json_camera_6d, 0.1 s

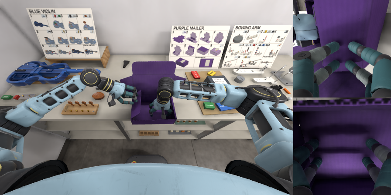R 77 86 580, 0 57 82, -100 0 0, 76, tips 18 -46 131, 19 47 131, -19 46 131, -19 -46 131. L -65 6 514, 71 40 59, -71 40 58, 14, tips 19 18 129, 19 -12 128, -19 -12 128, -19 14 128. Base. Head 0 55. Camera 541, 0 -57 -82
{"right": {"position": [0.077, 0.086, 0.580], "rotation": [0.004, 0.823, -0.568, -1.000, 0.002, -0.005], "gripper": 0.076, "thumb": [0.018, -0.046, 0.131], "index": [0.019, 0.047, 0.131], "middle": [-0.019, 0.046, 0.131], "ring": [-0.019, -0.046, 0.131]}, "left": {"position": [-0.065, 0.006, 0.514], "rotation": [0.003, 0.824, -0.566, -0.709, 0.401, 0.580], "gripper": 0.014, "thumb": [0.019, 0.018, 0.129], "index": [0.019, -0.012, 0.128], "middle": [-0.019, -0.012, 0.128], "ring": [-0.019, 0.014, 0.128]}, "base": [0.000, 0.000, 0.000], "head": [0.001, 0.959]}

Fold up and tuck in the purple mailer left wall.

{"right": {"position": [0.077, 0.089, 0.584], "rotation": [0.005, 0.821, -0.570, -1.000, 0.003, -0.005], "gripper": 0.081, "thumb": [0.018, -0.046, 0.132], "index": [0.019, 0.051, 0.131], "middle": [-0.019, 0.046, 0.132], "ring": [-0.019, -0.046, 0.131]}, "left": {"position": [-0.066, 0.008, 0.519], "rotation": [0.001, 0.823, -0.567, -0.781, 0.355, 0.514], "gripper": 0.000, "thumb": [0.019, 0.011, 0.128], "index": [0.019, -0.003, 0.125], "middle": [-0.019, -0.002, 0.125], "ring": [-0.019, 0.005, 0.126]}, "base": [0.000, 0.000, 0.000], "head": [0.002, 0.959]}
